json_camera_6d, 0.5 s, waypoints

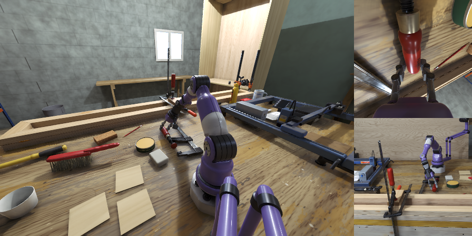R -81 69 803, -48 71 52, -84 -20 -50, 33. Camera 438, 0 -90 -43
{"arm": {"position": [-0.081, 0.069, 0.803], "rotation": [0.248, 0.679, -0.690, -0.844, -0.199, -0.499], "gripper": 0.033}}

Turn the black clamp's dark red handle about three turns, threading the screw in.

{"arm": {"position": [-0.085, 0.069, 0.802], "rotation": [0.354, 0.685, -0.637, -0.917, 0.120, -0.381], "gripper": 0.024}}
